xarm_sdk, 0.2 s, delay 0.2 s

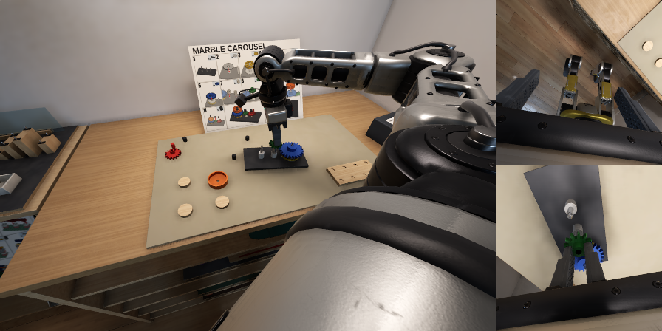R 344 -434 891, -12 -13 -98, 74 -68 0, 16. L 317 128 1114, 0 0 -100, 0 -100 0, 110. Base. Head -46 46. Camera 96 -58 1229, 49 -50 -72, -72 -70 0
right.set_servo_cartesian([344.0, -434.0, 891.1, 180.0, 10.5, 47.5])
right.set_gripper_position(126)
left.set_servo_cartesian([316.6, 128.4, 1114.0, 180.0, 0.0, 0.0])
left.set_gripper_position(850)
base.move(0.0, 0.0, 0.0)
head.move(-45.7, 45.7)

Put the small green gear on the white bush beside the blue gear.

right.set_servo_cartesian([344.1, -434.0, 879.7, 180.0, 10.5, 47.5])
right.set_gripper_position(0)
